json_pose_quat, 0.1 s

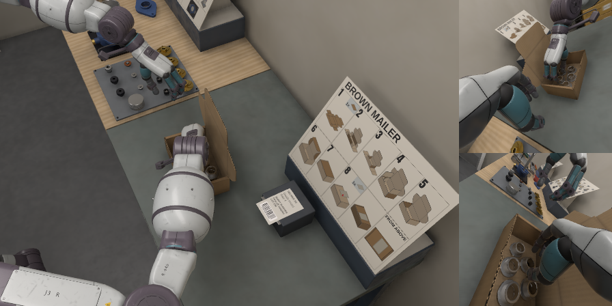R 768 3 54, 24 4 -97, 31 94 12, 39, tips 21 26 153, 31 85 154, 5 84 154. L 741 205 157, 8 -10 -99, -65 75 -13, 48, tips 21 -23 153, 30 -92 155, 6 -93 155. Base. Camera 488 -785 1201, 26 53 -81, 90 -44 0
{"right": {"position": [0.768, 0.003, 0.054], "rotation": [0.115, 0.165, 0.979, 0.040], "gripper": 0.039, "thumb": [0.021, 0.026, 0.153], "index": [0.031, 0.085, 0.154], "middle": [0.005, 0.084, 0.154]}, "left": {"position": [0.741, 0.205, 0.157], "rotation": [0.022, -0.349, 0.935, -0.060], "gripper": 0.048, "thumb": [0.021, -0.023, 0.153], "index": [0.030, -0.092, 0.155], "middle": [0.006, -0.093, 0.155]}, "base": [0.000, 0.000, 0.000]}

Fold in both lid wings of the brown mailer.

{"right": {"position": [0.754, -0.004, 0.098], "rotation": [0.113, 0.171, 0.978, 0.040], "gripper": 0.044, "thumb": [0.021, 0.025, 0.153], "index": [0.030, 0.090, 0.154], "middle": [0.006, 0.091, 0.154]}, "left": {"gripper": 0.049, "middle": [0.006, -0.092, 0.155]}}
